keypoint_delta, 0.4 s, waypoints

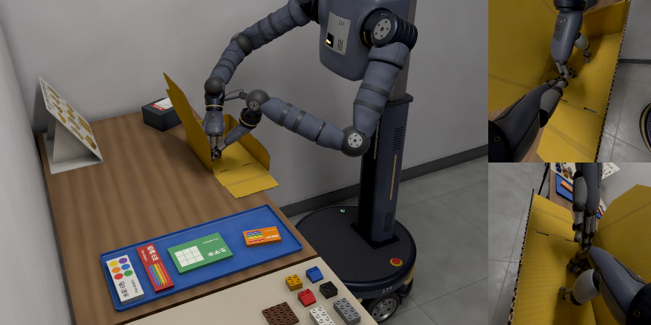R -132 915 1599, 0 100 0, -9 0 -100, 40, tips 15 20 124, 20 76 125, 4 74 125, -12 74 121, -27 77 109. L -47 884 1491, 20 98 -6, 94 -21 -27, 30, tips 55 -104 75, 27 -144 96, 4 -153 102, -16 -141 102, -40 -123 85. Base. Camera 1733, -3 52 85, 100 5 0

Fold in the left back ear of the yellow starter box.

R501508500502500507502501498t501499500i502500501m500500500r500500500l500500500 L490502501498500502506499499t500500499i500499500m499499500r497495494 B500500500
